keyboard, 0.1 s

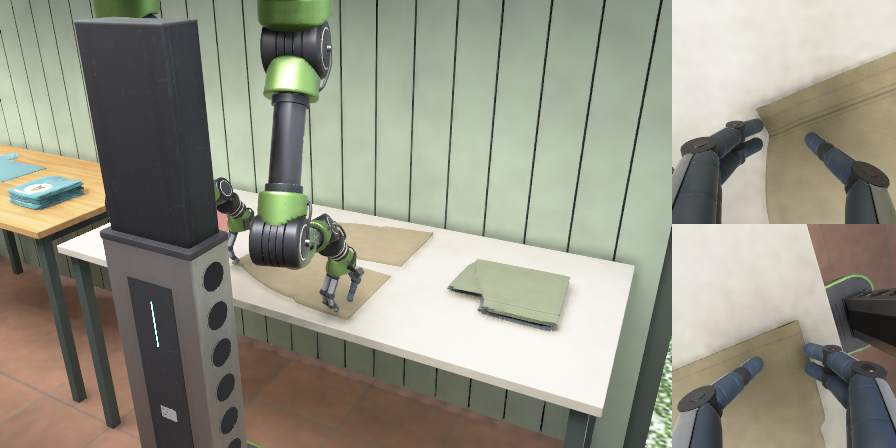R 1 817 1392, 0 100 0, -73 0 -68, 43, tips 0 -31 145, 12 29 146, -12 29 146. L -303 819 1688, 0 100 0, 84 0 55, 44, tips 0 31 146, 12 -30 147, -12 -30 147. Base. Camera 856, -1 39 92, 100 2 0

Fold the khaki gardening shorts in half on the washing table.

R> f2 L> f2 s1 x1
